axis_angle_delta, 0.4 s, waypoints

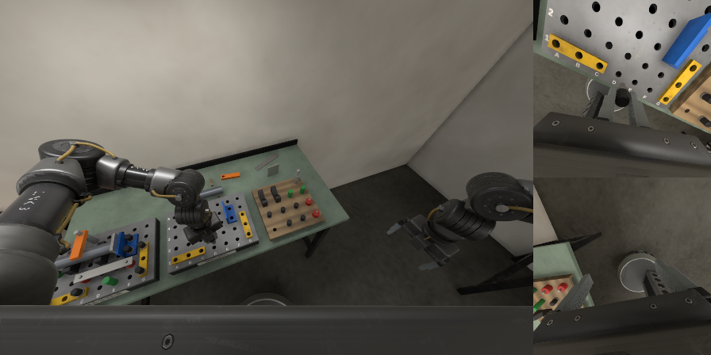R 309 -450 227, 0 0 -100, -91 -42 0, 110. L 367 208 155, 0 -1 -100, 58 -82 1, 22. Base. Head 0 51. Camera 127 0 813, 63 0 -78, 0 -100 0

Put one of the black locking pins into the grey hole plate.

right position: 0.0 0.0 0.0
left position: -4.8 13.9 -0.2; rotation: 0.59 0.77 0.24 0.2; gripper: 0.9
base: 0.0 0.0 0.0
